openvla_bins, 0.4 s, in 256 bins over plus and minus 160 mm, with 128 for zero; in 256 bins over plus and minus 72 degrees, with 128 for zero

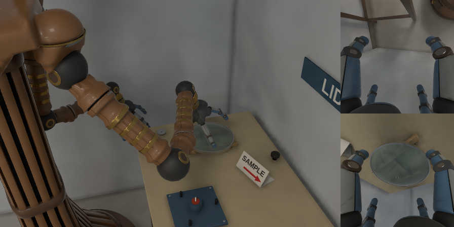R 165 69 1649, 36 58 73, -29 -67 68, 195, tips 0 -110 179, 110 0 179, 0 109 179, -110 0 179. L -212 68 2056, 38 71 59, -49 70 -52, 195, tips 0 110 179, 110 0 179, 0 -110 179, -110 0 179. Base. Camera 1911, -5 -82 -57

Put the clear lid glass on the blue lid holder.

129 126 133 128 128 128 255 128 128 128 128 128 128 128 128 128 128 128 128 128 128 128 128 128 128 255 128 128 128 128 128 128 128 128 128 128 128 128 128 128 128
